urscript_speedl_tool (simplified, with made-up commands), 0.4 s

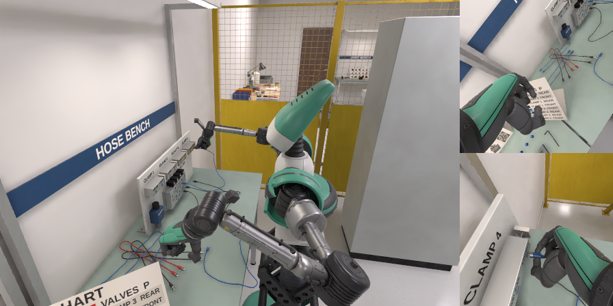R -224 657 1569, -61 79 -8, 26 29 92, 0, tips 14 36 106, 18 56 109, 6 45 63, -10 43 56, -22 42 51. L -116 506 501, 0 100 0, 81 0 -59, 10, tips 17 -29 107, 18 -65 108, 6 -44 74, -10 -40 66, -21 -39 60. Base. Camera 886, 0 40 92, 100 1 0

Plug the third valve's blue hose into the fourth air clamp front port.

right: speedl(in_tool([0.003, -0.001, 0.001, 0.00, 0.00, 0.00]), a=5)
right: rq_move(255)
right: set_thumb([-0.001, 0.002, -0.001])
right: set_index([0.001, -0.002, -0.001])
right: set_middle([0.000, 0.000, 0.000])
right: set_ring([0.000, 0.000, 0.000])
right: set_little([0.000, 0.000, 0.000])
left: speedl(in_tool([0.000, 0.000, 0.000, 0.00, 0.00, 0.00]), a=5)
left: rq_move(229)
left: set_thumb([0.000, 0.000, 0.000])
left: set_index([0.000, 0.000, 0.000])
left: set_middle([0.000, 0.000, 0.000])
left: set_ring([0.000, 0.000, 0.000])
left: set_little([0.000, 0.000, 0.000])
set_base([0.000, 0.000, 0.000])
